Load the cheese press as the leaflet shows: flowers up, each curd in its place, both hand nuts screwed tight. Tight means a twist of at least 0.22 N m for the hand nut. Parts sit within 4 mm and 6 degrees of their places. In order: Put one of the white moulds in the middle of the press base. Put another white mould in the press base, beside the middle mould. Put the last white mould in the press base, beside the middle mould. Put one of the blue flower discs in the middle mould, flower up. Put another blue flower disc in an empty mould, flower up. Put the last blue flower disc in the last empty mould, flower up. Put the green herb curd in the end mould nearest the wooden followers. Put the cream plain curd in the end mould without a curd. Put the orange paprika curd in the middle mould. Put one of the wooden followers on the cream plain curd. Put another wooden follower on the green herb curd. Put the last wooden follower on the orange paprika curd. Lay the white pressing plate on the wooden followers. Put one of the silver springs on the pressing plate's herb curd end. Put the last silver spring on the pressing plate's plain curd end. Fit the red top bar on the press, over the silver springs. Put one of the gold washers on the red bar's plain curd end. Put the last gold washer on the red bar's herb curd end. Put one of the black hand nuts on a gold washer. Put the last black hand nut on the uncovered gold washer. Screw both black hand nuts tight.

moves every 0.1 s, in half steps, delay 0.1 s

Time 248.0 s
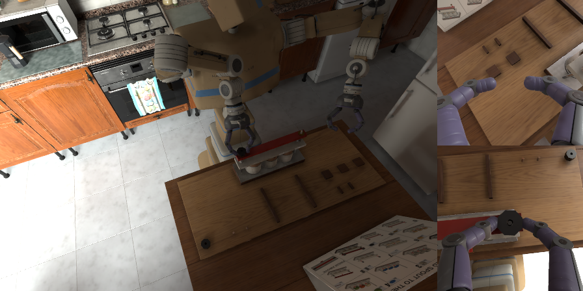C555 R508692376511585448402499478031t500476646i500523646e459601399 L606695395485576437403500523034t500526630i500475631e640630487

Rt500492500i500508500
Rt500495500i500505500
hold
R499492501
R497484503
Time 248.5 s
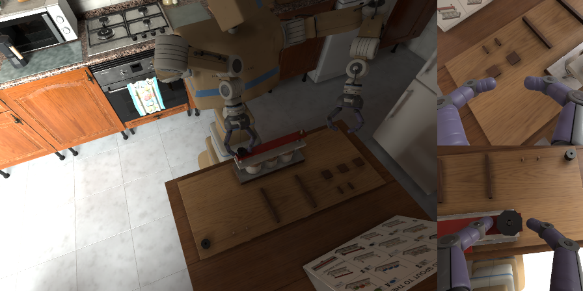C555 R508692376511585448402499478046t500468646i500531646e459601399 L606695395485576437403500523034t500526630i500475631e640630487

R496476501
R496470501
R493472490499502499500
R486480472
R476488449499504499500
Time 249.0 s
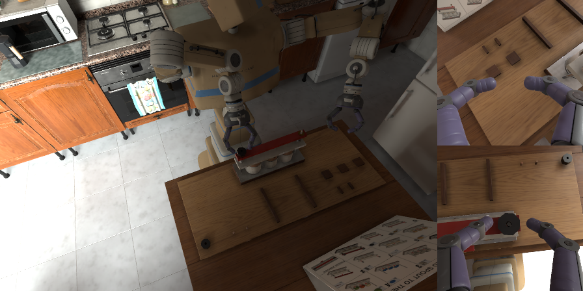C555 R507686375511584448402500479046t500468646i500531646e456599401 L606695395485576437403500523034t500526630i500475631e640630487

R466498429496506498500e464514478
R459508416494508500500e466520474
R454516407494510500500e466530468
R451524407493512498500e469536466 Le497492497
R451532407493512498500e475540466
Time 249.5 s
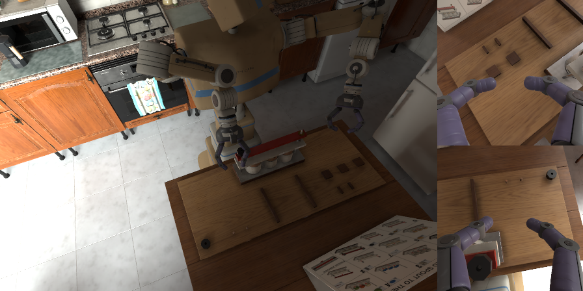C555 R499687355508583445401500485046t500468646i500531646e446603395 L606695394485576437403500523034t500526630i500475631e640631487

R451536407492512500500e478546463
R453540408490512498500e474560459
R451546409490510498500e473568460
R451552412493510498500e474574462
R454554418494508500500e479572468
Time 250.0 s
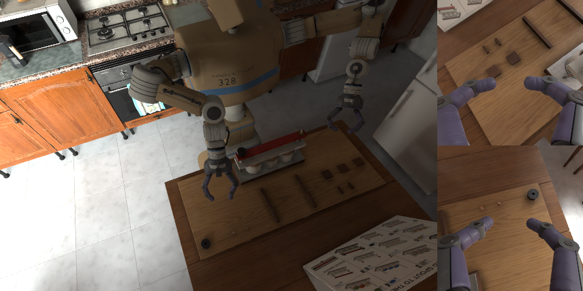C555 R487698330503580440400500495046t500468646i500531646e439616385 L606695394485576437403500523034t500526630i500475631e639630488

R453556421494508500500e480574472
R457554428494506500500e487564479
R464548441494504500500e495552486
R471540456496502498500e495546488
R478532466496502498500e495542491
